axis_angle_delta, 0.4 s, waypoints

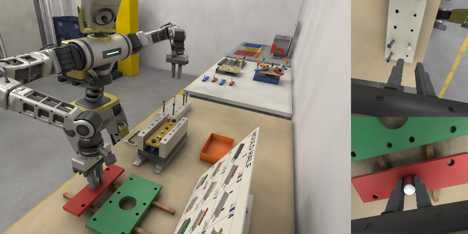R 397 -419 910, 1 0 -100, 7 -100 0, 19. L 297 280 1051, 0 0 -100, -100 -3 0, 23. Base. Camera 832 -778 1436, -39 79 -47, 88 47 6

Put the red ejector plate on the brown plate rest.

right position: -0.1 0.1 -1.5; rotation: -0.10 0.19 -0.98 0.5; gripper: 0.7
left position: 0.0 0.0 0.0
base: 0.0 0.0 0.0
